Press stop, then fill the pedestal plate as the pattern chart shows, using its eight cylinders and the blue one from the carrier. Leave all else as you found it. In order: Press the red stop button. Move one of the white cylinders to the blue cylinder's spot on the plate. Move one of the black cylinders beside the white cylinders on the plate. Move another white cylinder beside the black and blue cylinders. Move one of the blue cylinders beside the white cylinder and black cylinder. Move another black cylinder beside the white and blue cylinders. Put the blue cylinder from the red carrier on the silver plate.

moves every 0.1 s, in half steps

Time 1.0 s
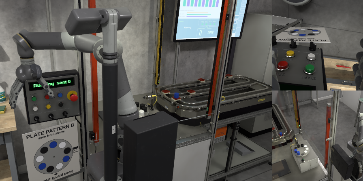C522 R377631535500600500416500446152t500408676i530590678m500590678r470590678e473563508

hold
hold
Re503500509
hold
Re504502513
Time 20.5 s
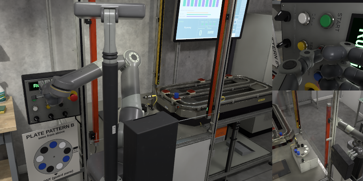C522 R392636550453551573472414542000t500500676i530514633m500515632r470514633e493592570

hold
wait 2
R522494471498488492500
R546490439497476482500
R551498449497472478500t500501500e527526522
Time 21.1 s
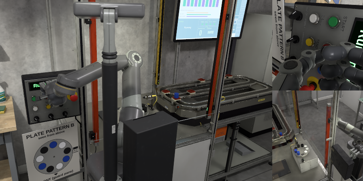C522 R398635542450555566461417539000t500504674i530514633m500515632r470514633e496593571

R539506478495472478500t500497502
R530512498493472476500t500496502
R530514500493472476500
R530512494495472478500
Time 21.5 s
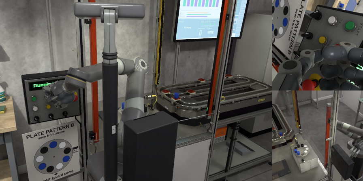C522 R405638540448567553439427532000t500501676i530514633m500515632r470514633e503603578

R530510494495472478500
R528510498495472476500
R530512500495472476500
R530514496493472478500
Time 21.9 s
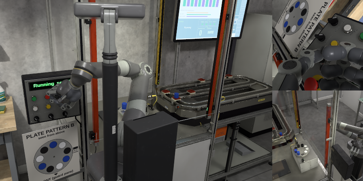C522 R412641538450577539422440518000t500500676i530514633m500515632r470514633e510611582

R528512496493472478500e515534515
R526512498495472478500e511526511
R526512498495472476500e514518507
R528512498495474476500
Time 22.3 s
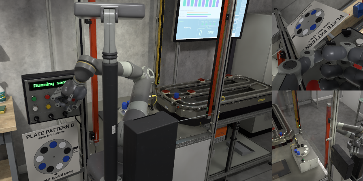C522 R418644537457587526410456502000t500500676i530514633m500515632r470514633e513617585

R528512498495474478500
R526512496493472478500
R526512496493472476500
R528512498495472476500
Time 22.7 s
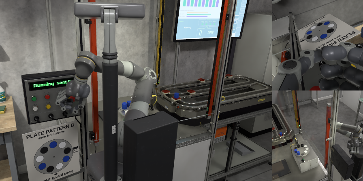C522 R424646536469594514406471483000t500500676i530514633m500515632r470514633e516618585

R530512498495472478500e506502498
R528512498495474478500
R528512498495474478500
R526510496495472476500
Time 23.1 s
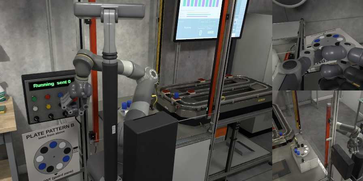C522 R431649535483598505408486464000t500500676i530514633m500515632r470514633e518618584

R526510496495472476500
R526512498495472478500
R526512498495474480500e496490496
R516506499497484486500
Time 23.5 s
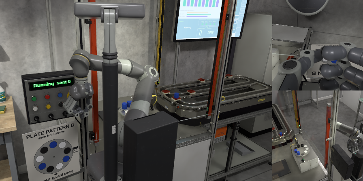C522 R437652535499600500416499446000t500500676i530514633m500515632r470514633e518615582

hold
hold
hold
E500502
R500500500 E502518
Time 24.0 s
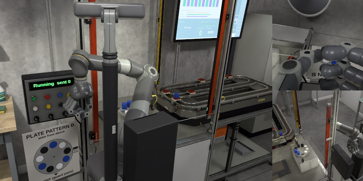C522 R437652535500600500416500446000t500500676i530514633m500515632r470514633e518614582

E505546
E508580
E511608
E513622
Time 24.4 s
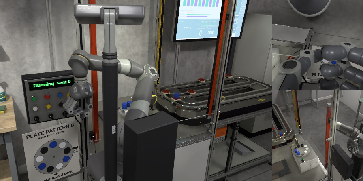C522 R437652535500600500416500446000t500500676i530514633m500515632r470514633e518614582

E513620
E511601
E508569
hold
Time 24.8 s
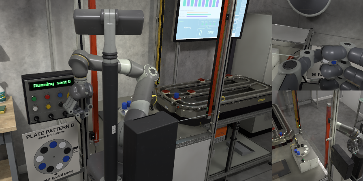C522 R437652535500600500416500446000t500500676i530514633m500515632r470514633e518614582

hold
hold
hold
hold
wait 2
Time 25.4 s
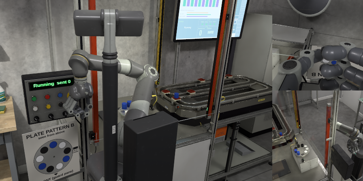C522 R437652535500600500416500446000t500500676i530514633m500515632r470514633e518614582

Re512486490
Re526466474
Re536454463
Re537452457
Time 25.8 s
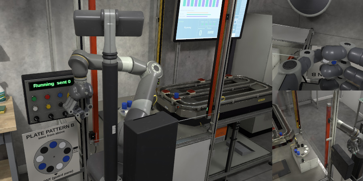C522 R437652535500600500416500446000t500500676i530514633m500515632r470514633e522608577

Re535452455
Re533452452
Re532452448
Re528454446
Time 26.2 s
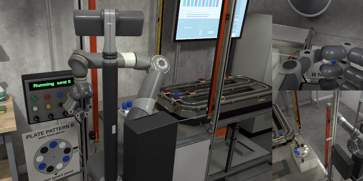C522 R437652535500600500416500446000t500500676i530514633m500515632r470514633e529597566

Re527456443
Re523458441
Re519458438
Re517460438
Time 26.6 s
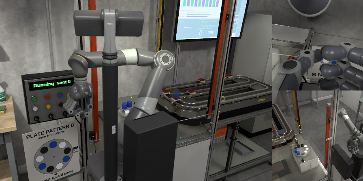C522 R437652535500600500416500446000t500500676i530514633m500515632r470514633e534587553

Re513462437
Re510464435
Re507466436
Re503468436
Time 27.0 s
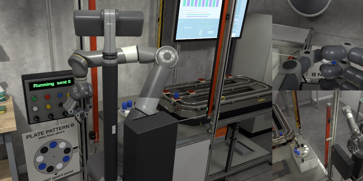C522 R437652535500600500416500446000t500500676i530514633m500515632r470514633e536578539

Re501472439
Re500484460
hold
hold
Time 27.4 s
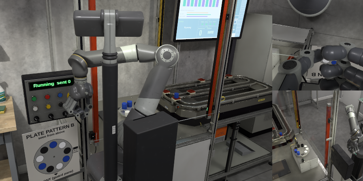C522 R437652535500600500416500446000t500500676i530514633m500515632r470514633e536575530

hold
hold
B500500499
B500500496
B500500489
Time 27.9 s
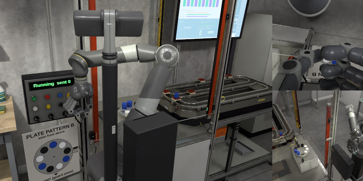C522 R438652535500600500416500446000t500500676i530514633m500515632r470514633e536575530

B500500481
B500500474
B500500468
B500500462
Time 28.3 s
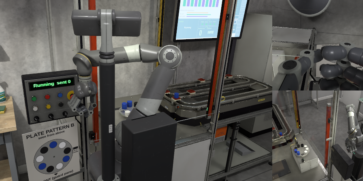C522 R442652541500600500411500454000t500500676i530514633m500515632r470514633e539575527

R502500500 B500500456
B500500451
B500500445
B500500440
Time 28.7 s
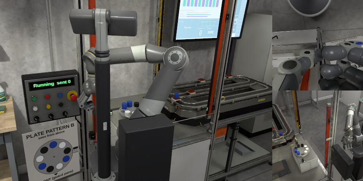C522 R452652550500600500405500468000t500500676i530514633m500515632r470514633e545575522

B500500435
B500500431
B500500427
B500500424
